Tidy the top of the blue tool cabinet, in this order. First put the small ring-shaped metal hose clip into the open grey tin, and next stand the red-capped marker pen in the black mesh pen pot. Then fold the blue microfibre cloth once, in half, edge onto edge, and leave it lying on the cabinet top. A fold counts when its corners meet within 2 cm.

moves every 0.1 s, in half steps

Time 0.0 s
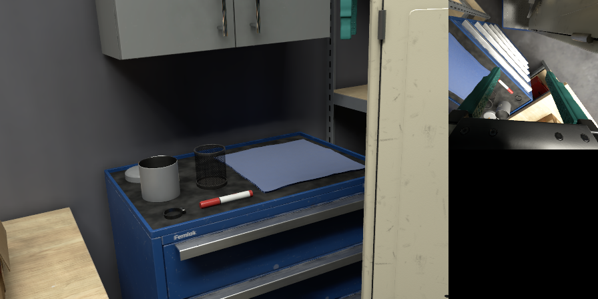C518 R554521472500600500466500406080e642472465

R500500500500500500460
R493506504500500500460
R481518507501500502460
R462534513502500504461
R446548516503500505500
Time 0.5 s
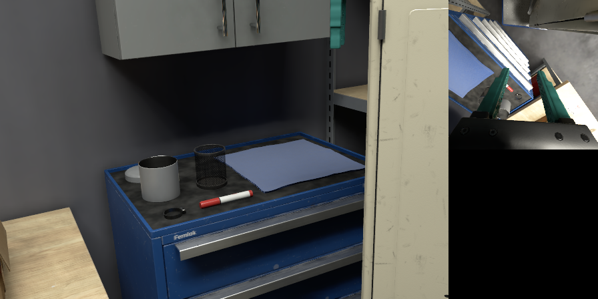C518 R548526474498600501466501406044e639471467

R434558520501500506500
R429562523502500508500
R425566524502500508500
R425566524502500508500
R425566524505500509500
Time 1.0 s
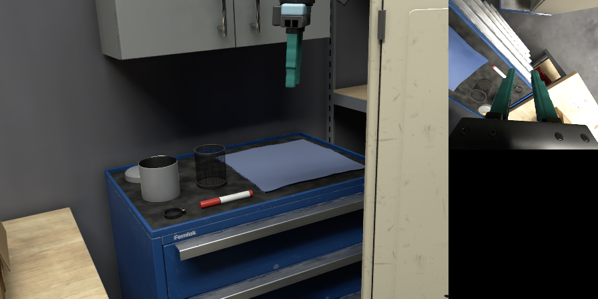C518 R527544481492600503466500406027e623470474

R424566523505500509500
R424566523502500508500
R422566524502500508500
R424566523503500510500
R425566524503500510500
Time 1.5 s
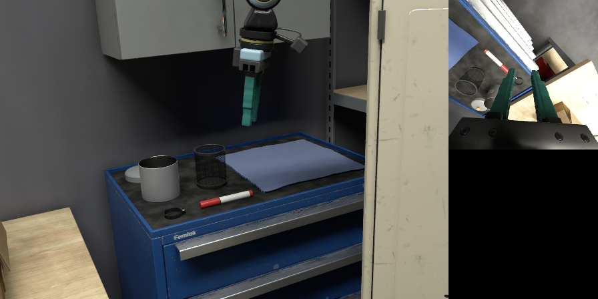C518 R506563486486599505466500406027e603473483

R425564524505500509500
R423566525505500509500
R424566523502500508500
R423564525502500508500
R425564524503500510500
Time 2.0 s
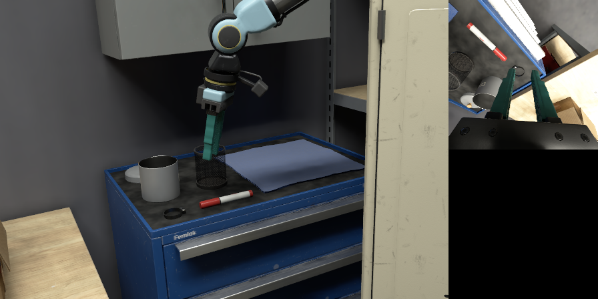C518 R485581493479598507466500406027e582482490

R424566523503500510500
R425566524505500509500
R428568525504500507500
R434572520504498507500
R445576519
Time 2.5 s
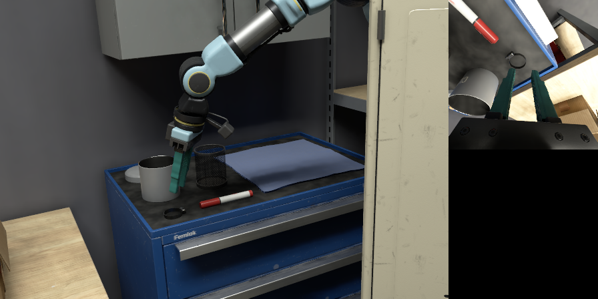C518 R466601499474596510467500406027e563495494

R459566512500500504500
R475552508
R488530506501500502500
hold
R500500500
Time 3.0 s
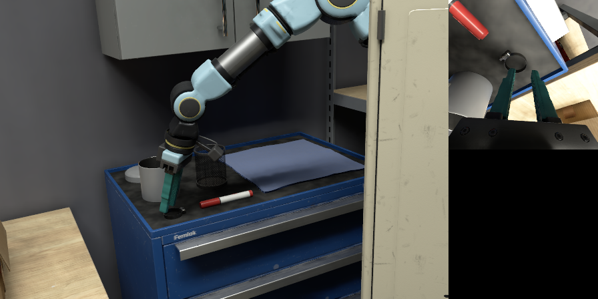C518 R460611500473596510467500406027e555503495

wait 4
R503496501
hold
hold
R502500499
R501510497
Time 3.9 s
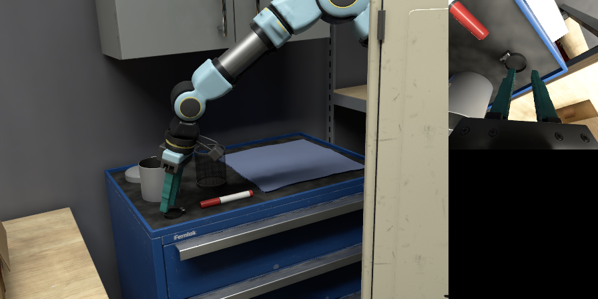C518 R461611500473596510467500406027e555503495

R501520497
R500524496
R500520496
R499512498
hold
